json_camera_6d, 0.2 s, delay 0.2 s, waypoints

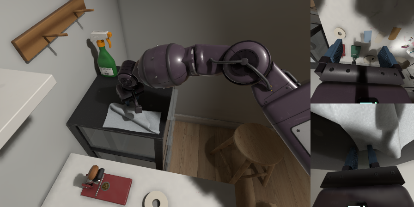R -104 -16 736, -10 49 87, -85 41 -33, 28. L 82 285 275, 3 66 75, -20 74 -64, 94. Camera 1438, -3 -66 -75
{"right": {"position": [-0.104, -0.016, 0.736], "rotation": [0.513, 0.771, -0.376, -0.852, 0.406, -0.330], "gripper": 0.028}, "left": {"position": [0.082, 0.285, 0.275], "rotation": [0.979, 0.132, -0.154, -0.201, 0.744, -0.638], "gripper": 0.094}}

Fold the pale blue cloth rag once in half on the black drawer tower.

{"right": {"position": [-0.114, -0.010, 0.734], "rotation": [0.514, 0.771, -0.376, -0.852, 0.407, -0.331], "gripper": 0.009}, "left": {"position": [0.082, 0.285, 0.275], "rotation": [0.979, 0.132, -0.154, -0.201, 0.744, -0.638], "gripper": 0.094}}
